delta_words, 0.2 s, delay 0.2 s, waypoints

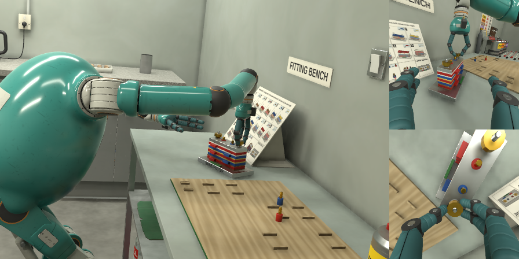R 217 452 1738, 0 100 0, 40 0 92, 21, tips 0 -20 145, 12 18 146, -12 18 146. L 33 454 1877, 84 9 -53, -54 0 -84, 126, tips 0 75 145, 12 -74 147, -12 -74 147. Base. Camera 583, 3 24 97, 99 -11 0

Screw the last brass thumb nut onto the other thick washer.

R left 1 up 1 near 1 cw 2 close 15t500508497i500494498m500492497 L right 0 B500500500
